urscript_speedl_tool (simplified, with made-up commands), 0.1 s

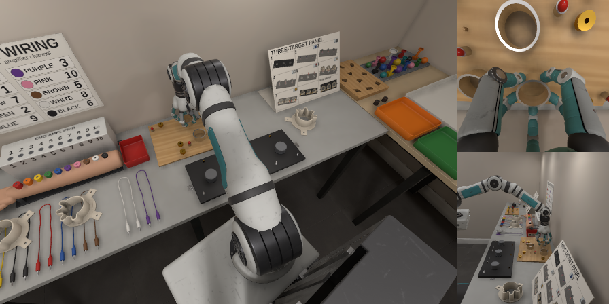R -192 767 759, 0 100 0, -88 0 48, 52, tips 0 -33 146, 33 -11 146, 20 28 146, -20 28 146, -32 -11 146. Base. Head -37 54. Camera 816, 0 81 59, 100 0 0

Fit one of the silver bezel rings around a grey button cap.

speedl(in_tool([0.072, -0.090, -0.158, 0.00, 0.00, 0.00]), a=5)
rq_move(195)
set_thumb([0.000, 0.000, 0.000])
set_index([0.000, 0.000, 0.000])
set_middle([0.000, 0.000, 0.000])
set_ring([0.000, 0.000, 0.000])
set_little([0.000, 0.000, 0.000])
set_base([0.000, 0.000, 0.00])
set_head([0.00, 0.00])
